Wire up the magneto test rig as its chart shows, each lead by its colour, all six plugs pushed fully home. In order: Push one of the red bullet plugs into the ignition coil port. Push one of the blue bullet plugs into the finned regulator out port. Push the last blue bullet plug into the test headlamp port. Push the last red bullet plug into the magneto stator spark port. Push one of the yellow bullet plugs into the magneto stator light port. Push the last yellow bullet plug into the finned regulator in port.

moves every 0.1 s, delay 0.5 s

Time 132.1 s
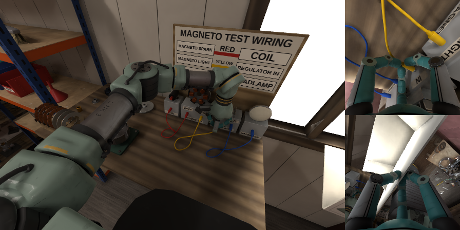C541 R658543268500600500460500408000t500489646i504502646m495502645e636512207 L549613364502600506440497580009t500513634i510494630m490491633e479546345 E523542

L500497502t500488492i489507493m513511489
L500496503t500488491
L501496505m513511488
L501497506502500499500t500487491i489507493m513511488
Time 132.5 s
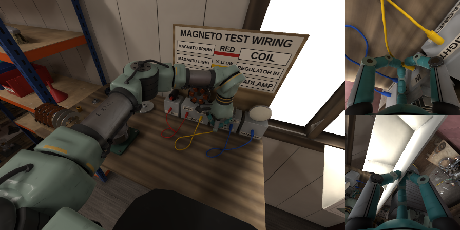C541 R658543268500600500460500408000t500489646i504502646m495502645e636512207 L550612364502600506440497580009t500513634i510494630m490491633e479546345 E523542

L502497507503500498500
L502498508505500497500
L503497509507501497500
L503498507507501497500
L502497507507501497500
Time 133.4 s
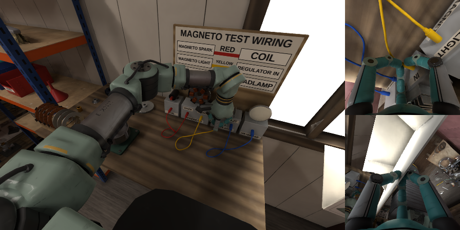C541 R658543268500600500460500408000t500489646i504502646m495502645e636512208 L551613366504599510440494580006t500512635i508494630m494491632e479547346 E523542

L499496504t500487490i489508492
L498496501t500491492i492506495m507510492
L497497499t500503498i504499500m495503498
R497498500 L496497497t500510498i511495502m487498500
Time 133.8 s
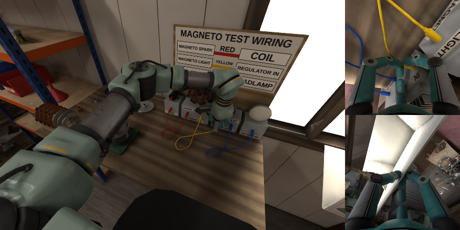C541 R658543268500600500460500408000t500489646i504502646m495502645e636512208 L550613366506599513440493580006t500512635i508494630m495491632e478547346 E523542

R489497501 L496497497t500511499i513494503m486495500
R480497503 L495495496t500509500i513494504m485496502
R469496506 L493488493t500503500i510495503m492498501
R461497509 L489477490i507496502m497501501
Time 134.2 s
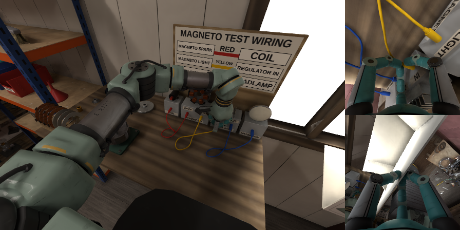C541 R658543268500600500460499408000t500489646i504502646m495502645e636512208 L550613366506599514440492580006t500513634i508494630m494491632e477547346 E523542

R452497512 L479465487i501499500m501501500
R445497514 L468457486i497501499
R438497516 L455455487i496502499
R433497517 L447457489
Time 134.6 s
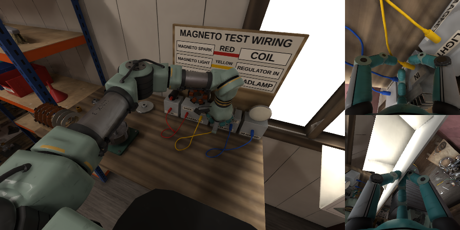C541 R653543269500600500460500408000t500489646i504502646m495502645e636512207 L549612365506599515440492580032t500523633i521488633m479487633e475546346 E523542

R431498518 L441462492499499501500
R430498518 L438466493498499501500t500503500i502499500m498499500
R430498518 L436470495497500501500
R430498518 L435473495497500501500t500504500i504498500m496498500
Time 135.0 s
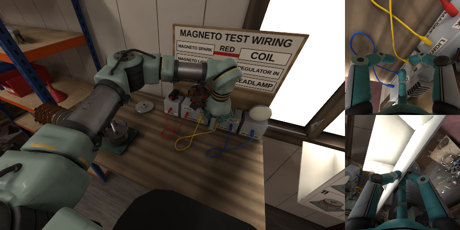C541 R637542273500600500460500408000t500489646i504502646m495502645e636512209 L541600361507599515440492580031t500523633i521488633m480488633e466538347 E523542

R430497518 L434476497497500502500t500505500i505498500m495497500
R430497518 L433478497497500502500t500503500i503498500m497498500
R430497518 L431481498497500502500t500507502i506497502m494497502
R430497519 L431483498497500501500t500503500i502499500m498499500
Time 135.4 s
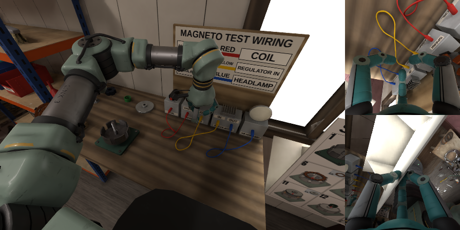C541 R613542280501600499460500408000t500489646i504502646m495502645e636511218 L520587358506599513440493580034t500525633i522487633m479487633e448530346 E523542

R430497519 L431484498497500502500t500505504i507496507m493496507
R430498518 L431484498497500502500t500504503i504497504m496498504
R430497518 L431485497496500502500t500509510i508495510m492495510
R431497518 L432486496t500504504i502499502m497499502
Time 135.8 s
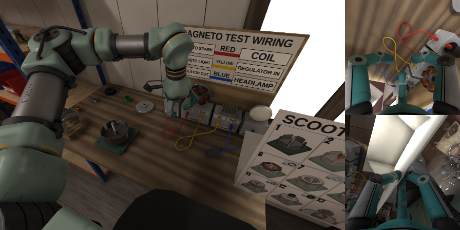C541 R594542285501600499460500408000t500489646i504502646m495502645e633508233 L501581357505599511440494580043t500530633i526485633m475485633e428527342 E523542

R431496518 L432487496497500502500t500507508i507496508m493496508
R432497519 L432487496497500502500
R432499519 L431486497497500502500
R433501519 L431486497497499502500
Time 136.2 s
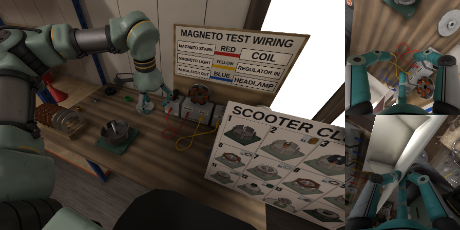C541 R572542291501600500460500408000t500489646i504502646m495502645e625504251 L479576356503600508440496580057t500536638i532481639m468482639e409526333 E523542

R434503519 L431486497497499502500t500502500
R436505519 L432486497
R442507518 L435486497498500502500
R448509518 L439487497
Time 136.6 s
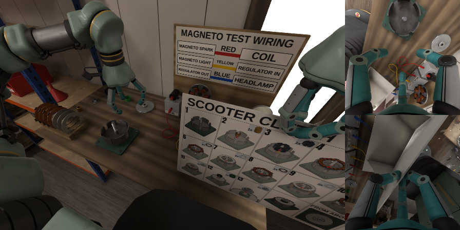C541 R547542298500600499460500408000t500489646i504502646m495502645e610501269 L454572355502600504440498580073t500543646i539477647m461478647e394528322 E523542

R457509515 L449489497
R465508513 L461491497499500501500
R473507509 L477493497
R480505507 L489495498
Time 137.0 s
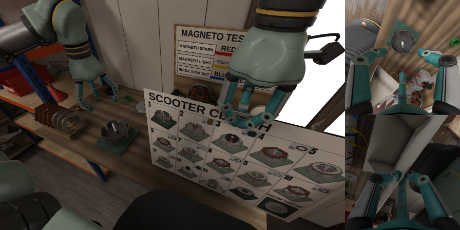C541 R528543304500600499461499408000t500489646i504502646m495502645e593500282 L435569355501600501440500580074t500545646i539477647m461478647e383532311 E523542

R488503503
R495500501
hold
hold
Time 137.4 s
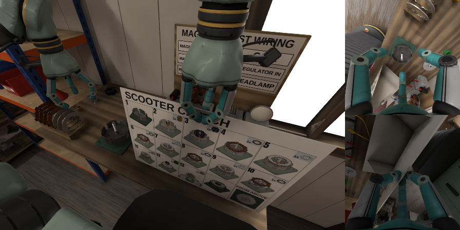C541 R516547309500600499460499408000t500489646i504502646m495502645e582501288 L420566354501600500440501580074t500545646i539477647m461478647e379535305 E523542

hold
hold
R501498498 L501498498
R503499498
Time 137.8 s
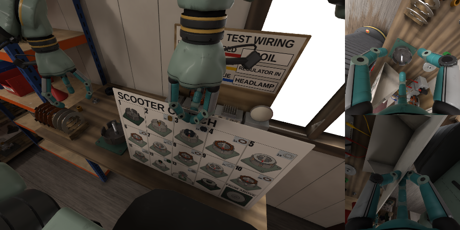C541 R512548310500600499460499408000t500489646i504502646m495502645e578502289 L419566354500600500440500580074t500545646i539477647m461478647e378535304 E523542

L502498498
hold
L501498498
R501498498
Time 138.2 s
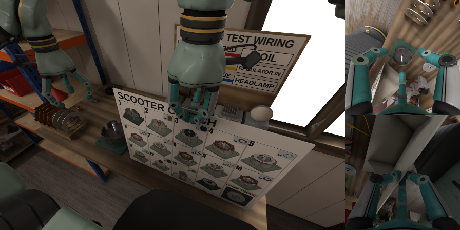C541 R512548310500600500460500408000t500489646i504502646m495502645e578502289 L419566354500600500440500580074t500545646i539477647m461478647e378535305 E523542

hold
hold
R501499500t500522487i473485477m526486478
R503502503t500518489i477487481m522488482
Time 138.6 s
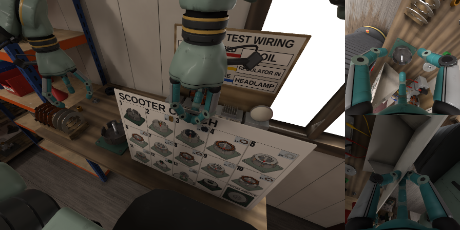C541 R513548310500600500460500408000t500489646i504502646m495502645e579502289 L420566354500600500440500580074t500545646i539477647m461478647e378535305 E523542

R505504507t500516491i480488484m520489485
R506505510t500514492i482490486m518490487
R507504514t500513493i483490488m516491489
R508503516i484491489m515492490
R509502518t500512494i485492490
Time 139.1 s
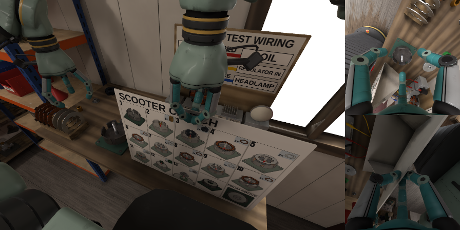C541 R513548310500600500460500408000t500489646i504502646m495502645e579502289 L419566354500600500440500580074t500545646i539477647m461478647e378535305 E523542

R510502519m514493491
R511503521t500511494i486492490
R511504523i486492491m513493491
R512506524
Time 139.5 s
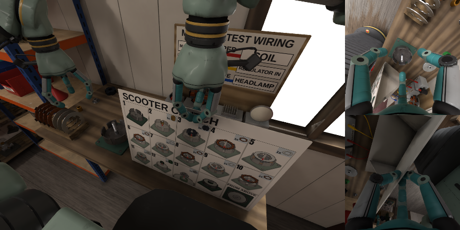C541 R515550314500600499460499408000t500488646i505502646m495502646e580503290 L419566354500600500440500580074t500545646i539477647m461478647e378535305 E523542

R512507524
R511508523t500512494m513493492
R511509522i487493491
R511509522
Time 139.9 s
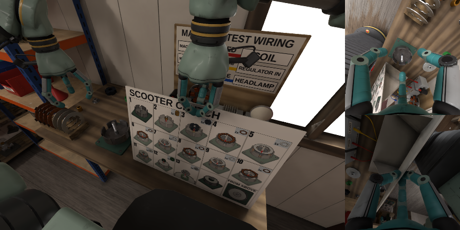C541 R518551321500600499460499408000t500488647i505502646m495503646e580504291 L419566354500600500440500580074t500545646i539477647m461478647e378535305 E523542

R512510522
R511509522
R511508522
R510505520
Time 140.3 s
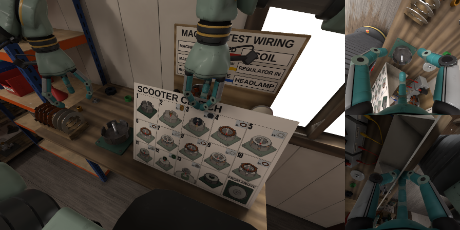C541 R521554329500600499460499408001t500486647i505502646m494502646e580506292 L419566354500600500440500580074t500545646i539477647m461478647e378535305 E523542

R510502519
R509501517
R509502517
R509503516
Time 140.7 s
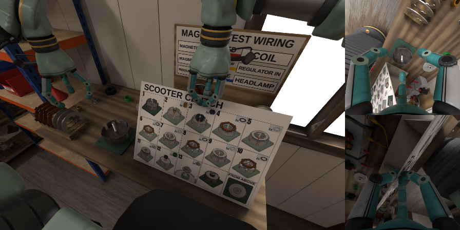C541 R525557338500600499460499408002t500485648i505503646m494503646e579508293 L419566354500600500440500580074t500545646i539477647m461478647e378535304 E523542

R508503514
R507503511
R506503509
hold
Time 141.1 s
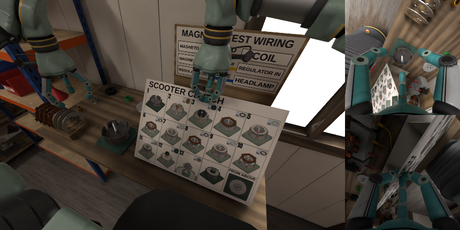C541 R527557344499600499461499408003t500485648i505504646m494504646e577509295 L420566354500600500440500580074t500545646i539477647m461478647e379535305 E523542

R503504504
hold
hold
hold
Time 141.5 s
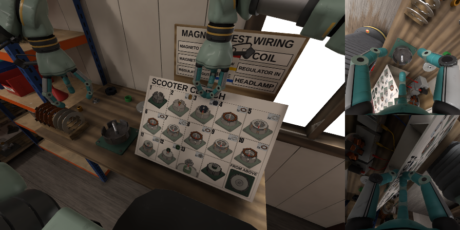C541 R529557348499600498460498408004t500485648i505505646m495505646e575509295 L420566354500600500440500580074t500545646i539477647m461478647e378535305 E523542

hold
R500501501
R501498501
R501496502
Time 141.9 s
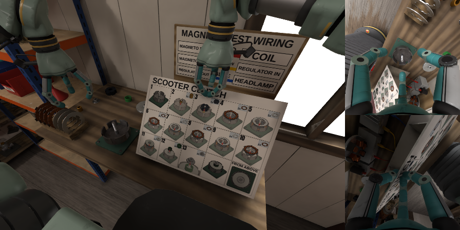C541 R530557349499600498460498408004t500485648i505505646m495505646e574509296 L419566354500600500440500580074t500545646i539477647m461478647e378535305 E523542

R502495503
hold
hold
hold
